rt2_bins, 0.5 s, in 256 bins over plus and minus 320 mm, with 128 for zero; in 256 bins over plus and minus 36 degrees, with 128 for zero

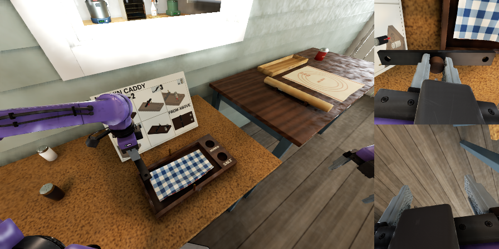R 402 -450 140, 0 1 -100, 91 41 0, 94. L 393 253 131, 0 0 -100, -82 -57 0, 25. Base. Camera 133 14 573, 70 12 -70, 17 -99 0

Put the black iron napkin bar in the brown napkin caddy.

0 128 128 128 128 128 128 1 129 112 129 128 128 126 215 128 128 128
